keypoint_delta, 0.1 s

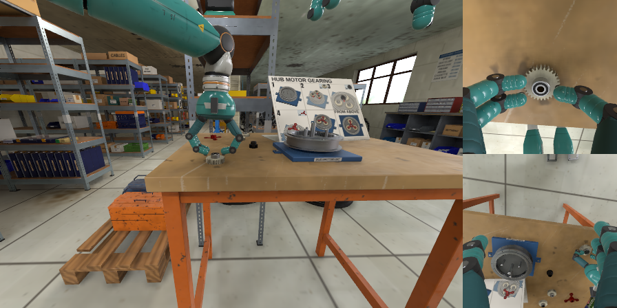R 173 -115 223, 0 100 0, -98 0 -21, 126, tips 0 -75 146, 12 74 147, -12 74 147. L -42 110 372, -5 100 0, 100 5 1, 29, tips 0 24 129, 12 -22 131, -12 -22 131. Base. Camera 130, 0 28 96, 100 0 0

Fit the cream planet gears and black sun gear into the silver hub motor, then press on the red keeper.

L501504500495500500504500500t500500500i500500500m500500500
